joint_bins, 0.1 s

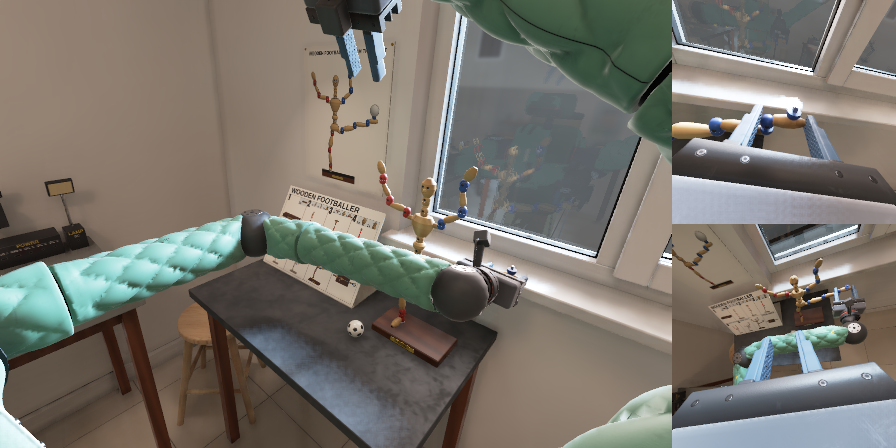R joints 128 37 -71 106 -82 97 -110, 624 -74 647, 61 19 -77, 12 -98 -15, 32. L joints 90 5 -85 92 13 -86 83, 884 -255 273, 97 -5 -23, -6 -100 -1, 58. Torso joints 470. Camera 216 -413 630, 66 64 -39, 70 -72 2

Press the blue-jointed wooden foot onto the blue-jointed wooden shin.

128 128 128 128 128 128 128 74 128 128 128 128 128 128 128 112 128
